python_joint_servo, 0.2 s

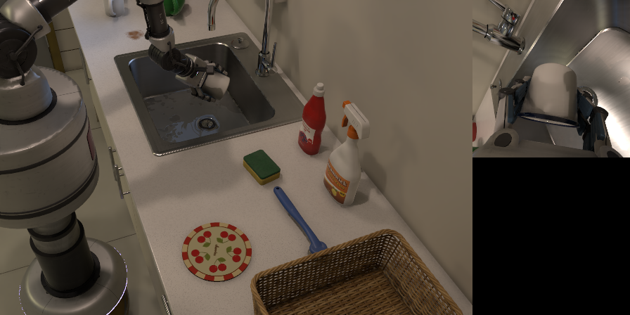R joints -18 63 109 0 -37 -104, 591 185 919, 66 21 -72, -59 -44 -68, 81. Torso joints 212. Camera 128 -1029 1879, 30 64 -71, 92 -38 4
arm.servo_j([-0.321, 1.103, 1.908, 0.009, -0.641, -1.807])
arm.gripper.move(0.081)
torso.move(0.212)

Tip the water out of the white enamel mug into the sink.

arm.servo_j([-0.325, 1.092, 1.863, 0.016, -0.501, -1.670])
arm.gripper.move(0.063)
